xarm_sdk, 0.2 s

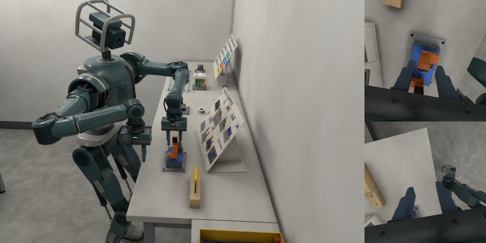R 343 -379 183, 0 0 -100, -97 -25 0, 39. L 416 -143 132, 0 0 -100, -97 -25 0, 39. Base. Camera 793 -1294 851, -25 86 -45, 96 29 2
right.set_servo_cartesian([343.4, -379.2, 182.8, 179.9, 0.0, -75.5])
right.set_gripper_position(302)
left.set_servo_cartesian([415.7, -143.5, 132.2, -179.8, -0.2, -75.7])
left.set_gripper_position(302)
base.move(0.0, 0.0, 0.0)

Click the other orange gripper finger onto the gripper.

right.set_servo_cartesian([343.4, -379.2, 182.9, 179.9, 0.0, -75.5])
left.set_servo_cartesian([414.3, -134.9, 176.6, -179.9, -0.1, -75.7])
base.move(0.0, -0.1, 0.0)
